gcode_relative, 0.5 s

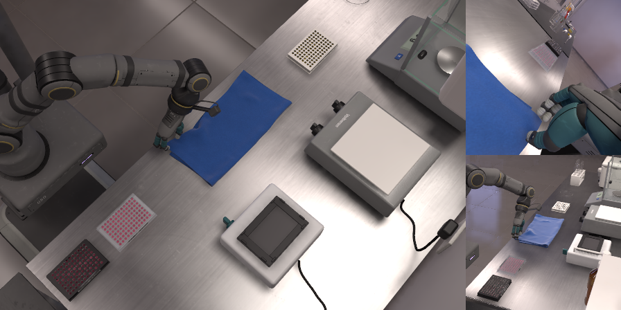R 334 287 925, 0 0 -100, -6 -100 0, 26, tips 13 20 104, 18 59 105, 4 59 105. Camera 862 -77 2295, -26 30 -92, 74 67 1

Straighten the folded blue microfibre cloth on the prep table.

G91 G1 X2.0 Y0.9 Z-6.9 A0.0 B0.0 C0.0 S26.8
